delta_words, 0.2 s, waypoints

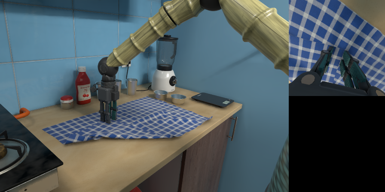R -145 393 847, 0 100 0, 50 0 87, 31. Camera 1233, 2 32 95, 100 -5 0

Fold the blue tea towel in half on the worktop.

R down 2 tipaway 0
